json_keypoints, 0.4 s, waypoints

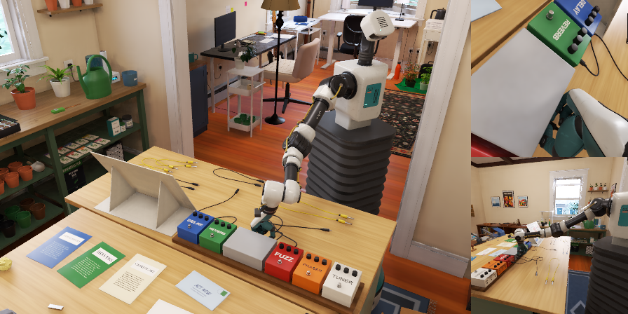R 350 -685 34, 38 25 -89, -75 -48 -45, 1, tips 19 35 106, 18 57 108, 7 45 63, -10 43 56, -22 42 51. Base. Camera 1379 -1299 1051, -80 37 -48, 42 91 0
{"arm": {"points": [304.3, -714.9, 140.7, 357.7, -679.9, 38.5, 341.9, -689.9, 29.0], "thumb": [18.6, 34.7, 106.1], "index": [18.5, 56.5, 108.0], "middle": [6.7, 45.0, 63.3], "ring": [-10.3, 42.9, 56.3], "little": [-21.9, 41.9, 51.3]}, "base": [0.0, 0.0, 0.000]}

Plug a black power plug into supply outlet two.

{"arm": {"points": [302.9, -712.0, 140.4, 355.9, -677.0, 38.1, 340.8, -686.6, 28.9], "thumb": [18.5, 36.5, 106.2], "index": [19.5, 54.5, 107.0], "middle": [6.7, 43.7, 67.6], "ring": [-10.2, 40.9, 60.2], "little": [-21.5, 40.3, 54.1]}, "base": [0.0, 0.1, 0.000]}
